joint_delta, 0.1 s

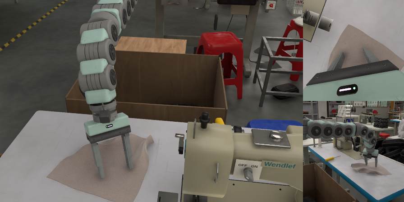R joints 26 27 -14 1 7 -23 -35, 864 0 21, 31 19 -93, 55 -83 1, 70. Torso joints 190. Base. Camera 1447 183 641, -83 -12 -55, -14 99 0

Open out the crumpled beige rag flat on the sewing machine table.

R497500502500500501500500 B500500500
